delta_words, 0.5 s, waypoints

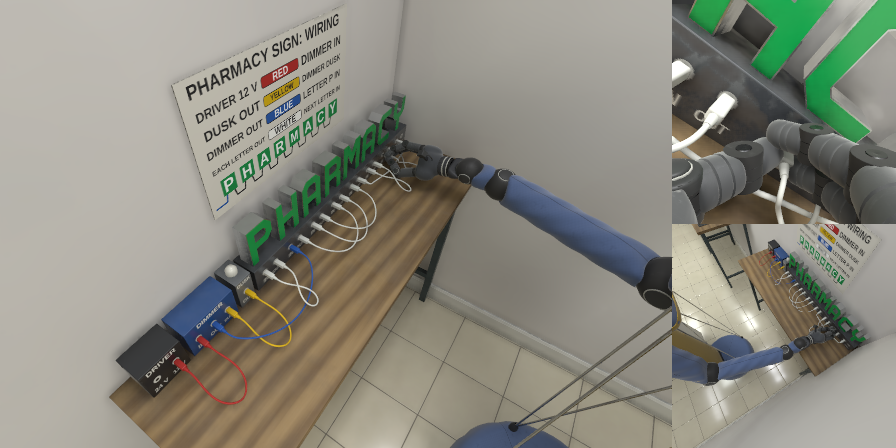R 189 732 1014, -76 25 60, 39 -57 72, 0, tips 0 -12 175, 15 -3 174, -15 12 178. Base. Camera 1608, 1 72 69, 100 -1 0

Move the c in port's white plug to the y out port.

R right 13 down 1 near 8 tipaway 0t500523487i500488493m500477489 B500500500
